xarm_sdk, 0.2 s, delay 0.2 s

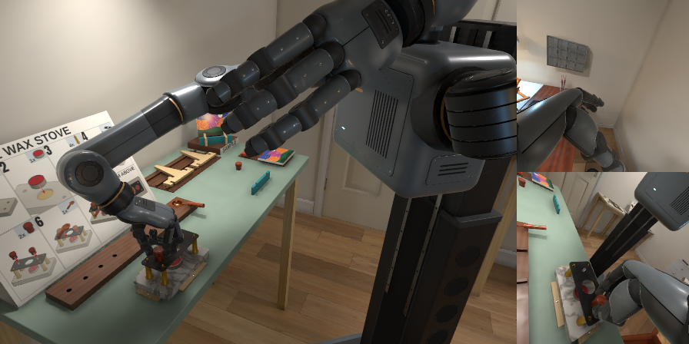R 533 -44 91, 0 0 -100, -100 1 0, 16, tips 17 28 124, 25 61 125, 6 60 125, -13 42 56. L 426 263 485, 71 -34 -61, -47 -88 -5, 96, tips 17 13 122, 29 -106 123, 6 -107 125, -18 -107 121. Base. Camera 506 568 563, -25 -86 -45, -96 27 3
right.set_servo_cartesian([533.3, -43.5, 90.8, 179.9, -0.2, -90.4])
right.set_gripper_position(138)
right.move_thumb(16.6, 28.5, 123.8)
right.move_index(24.7, 60.6, 125.2)
right.move_middle(5.6, 60.5, 124.9)
right.move_ring(-13.5, 42.2, 56.5)
left.set_servo_cartesian([426.2, 263.4, 485.0, -175.0, -52.2, -32.0])
left.set_gripper_position(850)
left.move_thumb(16.9, 12.7, 121.9)
left.move_index(29.1, -106.0, 123.5)
left.move_middle(5.6, -106.9, 124.6)
left.move_ring(-18.0, -107.0, 121.0)
base.move(0.0, 0.0, 0.0)

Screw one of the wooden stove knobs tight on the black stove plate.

right.set_servo_cartesian([534.4, -44.1, 89.7, 180.0, 0.4, -144.4])
right.set_gripper_position(10)
right.move_thumb(18.0, 40.9, 120.3)
right.move_index(23.7, 52.7, 122.7)
right.move_middle(5.6, 53.3, 121.7)
right.move_ring(-13.4, 42.3, 56.4)
left.set_servo_cartesian([426.9, 263.6, 484.7, -175.0, -52.2, -32.0])
left.move_thumb(16.8, 12.6, 122.0)
left.move_index(29.1, -105.9, 123.5)
base.move(0.1, 0.0, 0.0)
